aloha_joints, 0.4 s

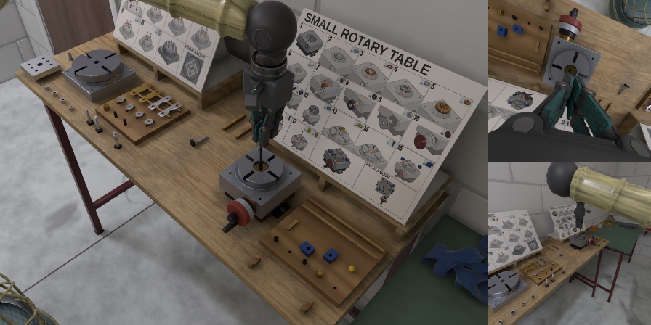R joints 108 -18 -76 95 -106 81 108, 725 -538 1047, -1 0 -100, 2 100 0, 4. Torso joints 655. Base. Camera 181 -946 1650, 53 45 -71, 65 -76 0
[1.878, -0.316, -1.326, 1.652, -1.858, 1.409, 1.889, 0.04, 0.655, 0.000, 0.000, 0.000]

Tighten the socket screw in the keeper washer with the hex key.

[1.914, -0.317, -1.280, 1.666, -1.885, 1.376, 1.324, 0.00, 0.655, 0.000, 0.000, 0.000]
